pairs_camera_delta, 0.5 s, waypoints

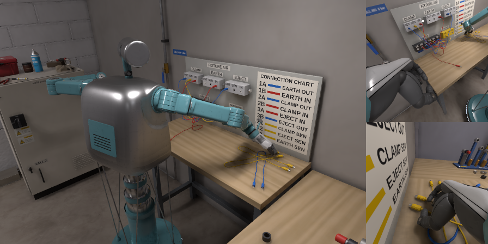R 504 171 1425, 60 65 46, 27 38 -88, 13, tips 17 28 106, 17 67 108, 7 44 74. L -387 -122 1693, 27 96 3, -87 25 -43, 8, tips 18 -30 107, 18 -63 108, 6 -43 74. Base. Camera 790, -6 -91 -41

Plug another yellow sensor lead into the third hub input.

R: position x=+10 y=+19 z=+12 rotation rx=+0.0 ry=-0.5 rz=-0.2 grip=-1 thumb thumb_x=+0 thumb_y=+0 thumb_z=+0 index index_x=-1 index_y=+0 index_z=+0 middle middle_x=+0 middle_y=+0 middle_z=+0 | L: position x=+0 y=+0 z=+0 grip=+1 thumb thumb_x=+0 thumb_y=+0 thumb_z=+0 index index_x=+0 index_y=+0 index_z=+0 middle middle_x=+0 middle_y=+0 middle_z=+0 | base forward=+0 left=+0 turn_left=+0.0
